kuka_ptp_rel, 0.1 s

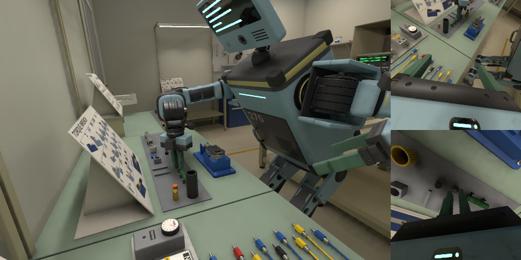R joints 115 17 -88 97 -97 90 -141, 480 -19 31, 0 1 -100, -67 74 0, 14. L joints 135 127 -89 128 140 -78 -64, 274 405 195, 34 -75 -58, -91 -41 0, 110. Torso joints 333. Base. Camera 631 651 368, -31 -91 -28, -94 34 -6

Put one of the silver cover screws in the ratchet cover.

R: PTP_REL {A1 -0.16, A2 0.00, A3 -0.12, A4 -0.07, A5 -0.17, A6 -0.15, A7 -0.05}
